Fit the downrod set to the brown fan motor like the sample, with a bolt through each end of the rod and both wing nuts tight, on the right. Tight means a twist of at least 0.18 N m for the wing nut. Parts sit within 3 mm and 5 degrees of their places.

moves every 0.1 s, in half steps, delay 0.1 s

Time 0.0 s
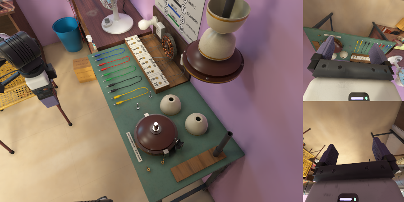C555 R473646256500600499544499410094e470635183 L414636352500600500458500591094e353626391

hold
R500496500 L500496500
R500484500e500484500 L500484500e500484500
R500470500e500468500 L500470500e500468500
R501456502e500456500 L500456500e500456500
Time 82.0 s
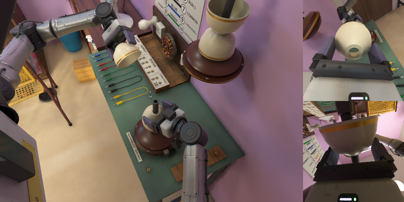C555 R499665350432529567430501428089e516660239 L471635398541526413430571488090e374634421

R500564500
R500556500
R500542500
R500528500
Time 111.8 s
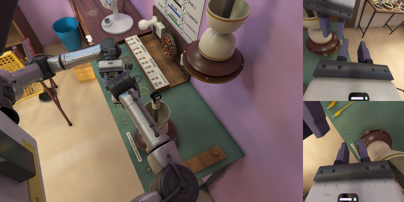C555 R474672366501594534600497506028e511638277 L457660376510522403400500490028e375665407

R465608500483530503500 L520430509464494494500
R468596505486526504500 L526444508466494494500
R473578505490522503500 L523458507473496498500
R481550504494516501500 L516474504483498499500
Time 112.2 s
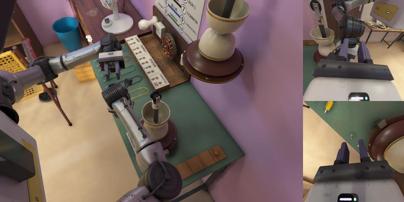C555 R467693366504598521599499486028e502648282 L461646378514497401401501486028e377668405

R492526502 L511486503490498499500
hold
R500502500
hold
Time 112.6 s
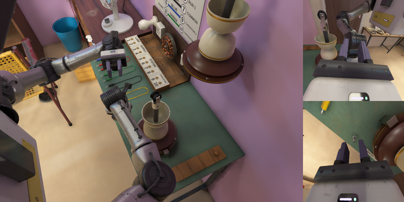C555 R465698366505598519598499481028e498652284 L463643379515491402401500485028e380669404

hold
hold
R501518502498502501500
R504536502
R502540503
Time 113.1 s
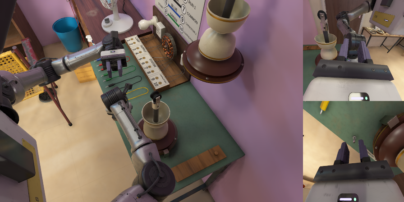C555 R465701367505598519598499480028e498652284 L463643379515491402401500485028e380669404

R500532504
R500528504
R503526505
R500520504
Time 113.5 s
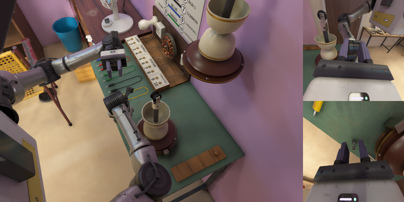C555 R465708367505598519598499480028e495656284 L463644379515491402401500485028e380669404

R499514503
hold
hold
hold
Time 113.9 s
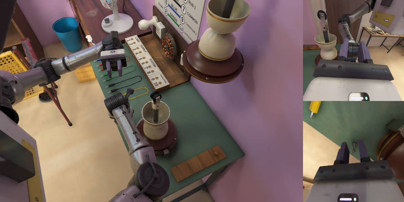C555 R465710368505598519598499480028e494657284 L463643379515491402401500485028e380669404

hold
hold
R501500502500500500472
hold
R500500500
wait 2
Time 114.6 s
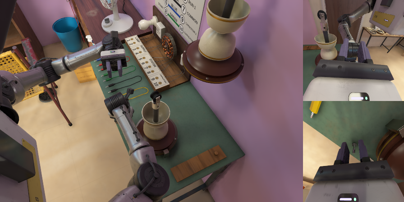C555 R466710368505598519598499480023e494657284 L463643379515491402401500485028e380669404

hold
hold
hold
hold
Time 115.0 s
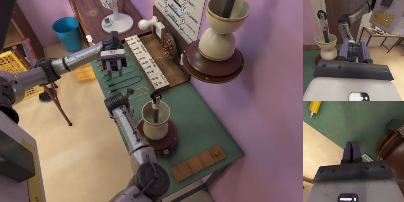C555 R466710368505598519598499480004e494657284 L463644379515491402401500485028e380669404

hold
R500478500e511486503 L502500499498500508500
R499456498501500502500e519478500 L502500499499502517500
R502444496508502505500e526480489 L500498500497502523500
R505444492517504509500 L500498500497502523500
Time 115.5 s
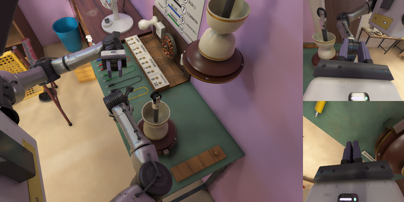C555 R465704368504598520598500480004e496655284 L463643379515491402401492486028e379669405

R507438484523506512500 L500502500496502521500
R507432480530506515500 L500502500497502518500
R507432480535508516500 L500500500498502513500
R506436483535508516500 L500500500500500507500
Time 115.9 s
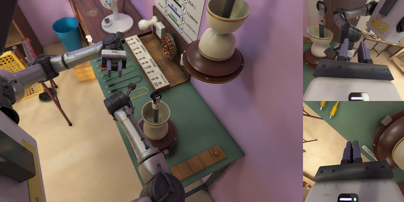C555 R467691365496593537596513477004e504654276 L463643379515491402403478487028e378666407

R503442489537508515500 L500500500499500503500
R499448494538508512500
R496452498538508510500
R494454501537506508500
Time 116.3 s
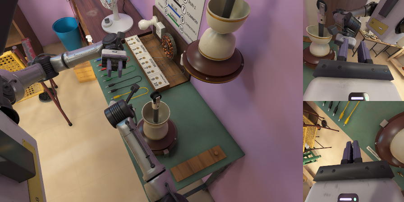C555 R467679362491579561593529477004e509658264 L463643379515491402404476487028e378666407

R491458505539506507500
R491460508539508507500
R491462508540508504500e483536475
R491460508540508504500e478538478
